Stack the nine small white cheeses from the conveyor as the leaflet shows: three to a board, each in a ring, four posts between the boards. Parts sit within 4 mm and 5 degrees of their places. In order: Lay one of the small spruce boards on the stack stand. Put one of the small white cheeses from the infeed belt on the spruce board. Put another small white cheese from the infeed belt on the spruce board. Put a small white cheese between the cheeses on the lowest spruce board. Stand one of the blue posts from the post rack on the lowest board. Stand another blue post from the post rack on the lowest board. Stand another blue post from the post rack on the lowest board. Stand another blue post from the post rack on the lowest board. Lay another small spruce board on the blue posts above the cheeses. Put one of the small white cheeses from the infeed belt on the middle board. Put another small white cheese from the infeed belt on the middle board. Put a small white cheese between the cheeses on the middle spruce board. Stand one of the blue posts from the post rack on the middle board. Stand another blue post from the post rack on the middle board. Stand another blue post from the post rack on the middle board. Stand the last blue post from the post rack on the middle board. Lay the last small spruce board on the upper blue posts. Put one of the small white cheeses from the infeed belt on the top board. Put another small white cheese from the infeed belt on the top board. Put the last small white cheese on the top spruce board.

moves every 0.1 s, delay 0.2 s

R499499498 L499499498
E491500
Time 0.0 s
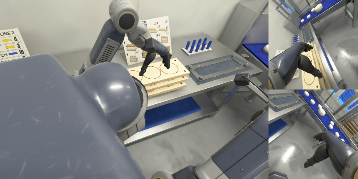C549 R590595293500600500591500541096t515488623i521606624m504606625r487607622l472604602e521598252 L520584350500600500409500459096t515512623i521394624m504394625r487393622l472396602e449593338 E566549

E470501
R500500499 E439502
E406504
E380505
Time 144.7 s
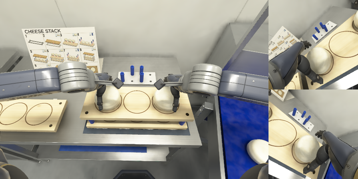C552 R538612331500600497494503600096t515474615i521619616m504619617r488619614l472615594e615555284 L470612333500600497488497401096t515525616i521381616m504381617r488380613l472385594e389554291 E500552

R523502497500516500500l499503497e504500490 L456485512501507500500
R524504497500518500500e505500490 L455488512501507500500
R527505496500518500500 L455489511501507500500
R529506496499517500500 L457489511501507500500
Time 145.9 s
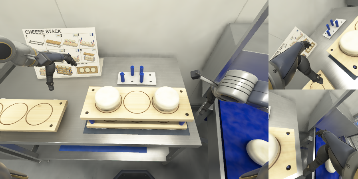C551 R579617326497600497563504577096t515470612i521624612m504624613r488625610l471621588e625555260 L428596344500600499468499405096t515525616i521381616m504381617r488380613l472385594e373557258 E500552

R532508488500517500500e501504484 L500499499
R531508487500517500500
R530507486500517500500
R530507485500518500500
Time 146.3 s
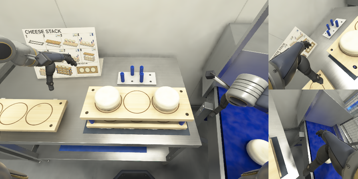C551 R594620321497600498582504558096t515470612i521624612m504624613r488625610l471621588e627556251 L428596345500600499469499405096t515525616i521381616m504381617r488380613l472385594e373556258 E500552

R529508484500518499500e501502486
R528508483500517499500
R528507482500517500500
R527507481500517500500
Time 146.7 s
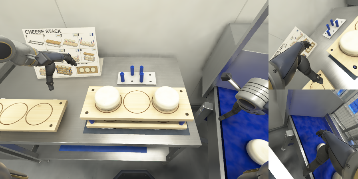C551 R607624315497600499594503533096t515470612i521624612m504624613r488625610l471621588e627559243 L428596345500600499469499405096t515525616i521381616m504381617r488380613l472385594e373556258 E500552

R527508479500517499500
R526508478500517500500e498502485
R524508479500517500500
R523507480500517499500
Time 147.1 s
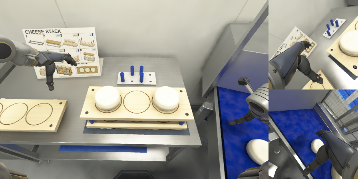C551 R619628306497600500600503507096t515470612i521624612m504624613r488625610l471621588e627561235 L428596345500600499469499405096t515525616i521381616m504381617r488380613l472385594e373556258 E500552

R522507481500517500500
R520506482500517500500
R517506484500518500500e499505497
R516506486500517500500e499505500
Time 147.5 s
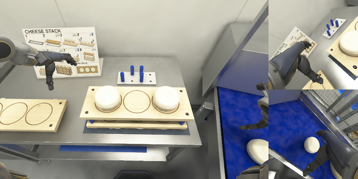C551 R629631298496600501598504481096t515470612i521624612m504624613r488625610l470621588e626563229 L428596345500600499469499405096t515525616i521381616m504381617r488380613l472385594e373556258 E500552

R515506487499514500500e500503498
R514507487500510500500
R515509486500506499500
R516512485
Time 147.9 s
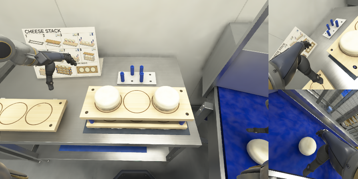C551 R636633292496600501591504458096t515470612i521624612m504624613r488625610l471621588e625564227 L428595345500600499469499405096t515525616i521381616m504381617r488380613l472385594e373556258 E500552

R511514490
R504513496
R501507499
R499502499
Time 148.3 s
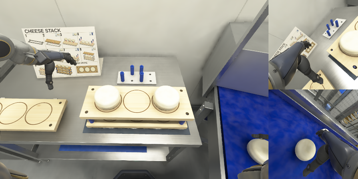C551 R642639287497600501589503455096t515470612i521624612m504624613r488625610l470621588e624567223 L428595345500600499469499405096t515525616i521381616m504381617r488380613l472385594e373556258 E500552

hold
hold
hold
hold
R500508500
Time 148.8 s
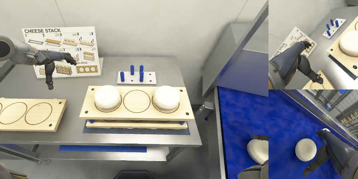C551 R642640287497600501589503455096t515470612i521624612m504624613r488625610l470621588e624568223 L428595345500600499469499405096t515525616i521381616m504381617r488380613l472385594e373556258 E500552

R500516500
R500523499e499510503
R501527499e499511505
R501527499e499512506
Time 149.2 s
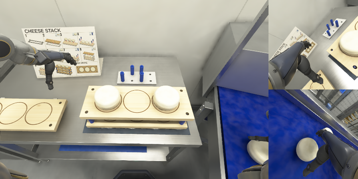C551 R642645287497600501589503455096t515470612i521624612m504624613r488625610l470621588e624570224 L428595345500600499469499405096t515525616i521381616m504381617r488380613l472385594e373556258 E500552

R500525499
R500518499500499500500
R500512499
hold
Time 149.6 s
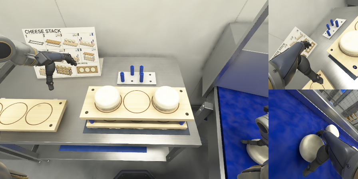C551 R642658287497600501589503455096t515470612i521624612m504624613r488625610l470621588e623576226 L428596345500600499469499405096t515525616i521381616m504381617r488380613l472385594e373556258 E500552

hold
hold
Rt500507504i500491506m500492506r500491506l501492507
R500500499t500512508i500488509m500488509r500488509l501489510
Ri500488508m500488508r500488508l501490509
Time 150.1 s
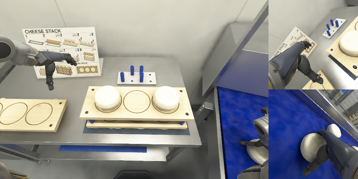C551 R642660287497600501590503456096t515470612i521624612m504624613r488625610l471621589e623578226 L428596345500600499469499405096t515525616i521381616m504381617r488380613l472385594e373556258 E500552

Rt500507503i500502498m500488506r500488507l501490508
Rt500497499m500488504r500487504l501490506
Rt500504502i500492504m500499500r499496502l500497502
Rt500527508i500485508m500497500r500501500
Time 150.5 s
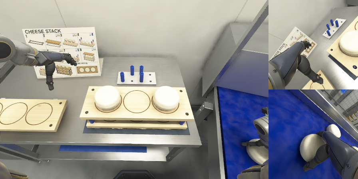C551 R643660287497600501590503456096t515480619i521618617m504611623r488609620l472606601e623578226 L428596345500600499469499405096t515525616i521381616m504381617r488380613l472385594e373556258 E500552

Rt500543508i499479508m500496499r500505499
Rt501543507i499480506m500492501r500500501
Rt501538505i499478506m500490501r500495501
R501496498t501534504m500488501
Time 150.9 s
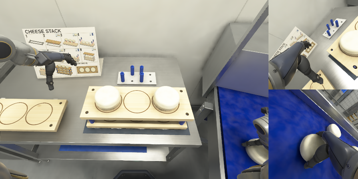C551 R642660287497600501590503456096t515486622i522615619m504611623r488608621l472605601e623578226 L428596345500600499469499405096t515525616i521381616m504381617r488380613l472385594e373556258 E500552

R501487499r500496501
R501476499m501488502r500501500
R500468499e503482496
R499468499r501495501e503481498
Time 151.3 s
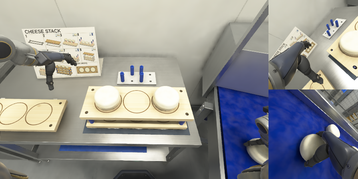C551 R642656287496600501590504456096t516490623i521612620m504610622r487607621l472606601e622577225 L428595345500600499469499405096t515525616i521381616m504381617r488380613l472385594e373556258 E500552

R499476499
R500486499
Rr501500500
R500497499
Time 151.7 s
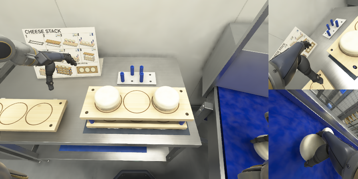C551 R642646287497600501590503456096t515489623i522612620m504610623r487606621l472606601e623570224 L428596345500600499469499405096t515525616i521381616m504381617r488380613l472385594e373556258 E500552

hold
Rt499532504i498481506m500487502r500495501
hold
Rr500499501
R499498499r501501500
hold
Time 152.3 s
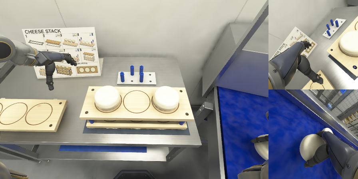C551 R642645287497600501590503456096t515488623i521612620m504610623r487606621l472606601e623570224 L428596345500600499469499405096t515525616i521381616m504381617r488380613l472385594e373556258 E500552

Rr501495501
hold
Rt500532504r500497501
R499496499r500499501
R499487499
R499475499r501496501
